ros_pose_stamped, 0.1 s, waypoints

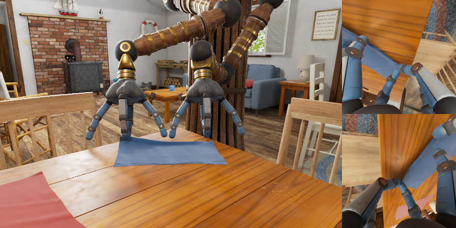R 741 -326 794, 41 9 -91, 91 8 42, 0, tips 0 -8 179, 119 0 175, 0 10 179, -120 0 175. L 683 -72 794, 41 9 -91, -91 -8 -42, 0, tips 0 8 178, 114 0 178, 0 -7 175, -114 0 178. Camera 1446 -97 1051, -96 -12 -25, -12 99 0
right_pose: {position: {x: 0.7408, y: -0.3262, z: 0.7943}, orientation: {x: 0.655, y: 0.725, z: 0.174, w: 0.126}}
right_gripper: {position: 0.0000}
right_thumb: {thumb_x: 0.0000, thumb_y: -0.0081, thumb_z: 0.1787}
right_index: {index_x: 0.1192, index_y: 0.0000, index_z: 0.1752}
right_middle: {middle_x: 0.0003, middle_y: 0.0100, middle_z: 0.1789}
right_ring: {ring_x: -0.1198, ring_y: 0.0001, ring_z: 0.1752}
left_pose: {position: {x: 0.6832, y: -0.0717, z: 0.7938}, orientation: {x: -0.725, y: 0.655, z: -0.124, w: 0.175}}
left_gripper: {position: 0.0000}
left_thumb: {thumb_x: 0.0000, thumb_y: 0.0083, thumb_z: 0.1777}
left_index: {index_x: 0.1140, index_y: 0.0000, index_z: 0.1777}
left_middle: {middle_x: 0.0005, middle_y: -0.0066, middle_z: 0.1750}
left_ring: {ring_x: -0.1140, ring_y: 0.0000, ring_z: 0.1777}

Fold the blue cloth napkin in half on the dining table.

right_pose: {position: {x: 0.7405, y: -0.3261, z: 0.7949}, orientation: {x: 0.655, y: 0.725, z: 0.171, w: 0.124}}
right_gripper: {position: 0.0443}
right_thumb: {thumb_x: 0.0000, thumb_y: -0.0304, thumb_z: 0.1778}
right_index: {index_x: 0.1415, index_y: 0.0000, index_z: 0.1606}
right_middle: {middle_x: 0.0003, middle_y: 0.0352, middle_z: 0.1790}
right_ring: {ring_x: -0.1430, ring_y: 0.0001, ring_z: 0.1604}
left_pose: {position: {x: 0.6832, y: -0.0717, z: 0.7939}, orientation: {x: -0.725, y: 0.655, z: -0.124, w: 0.175}}
left_gripper: {position: 0.0351}
left_thumb: {thumb_x: 0.0000, thumb_y: 0.0273, thumb_z: 0.1787}
left_index: {index_x: 0.1434, index_y: 0.0000, index_z: 0.1599}
left_middle: {middle_x: 0.0005, middle_y: -0.0277, middle_z: 0.1790}
left_ring: {ring_x: -0.1434, ring_y: 0.0000, ring_z: 0.1599}
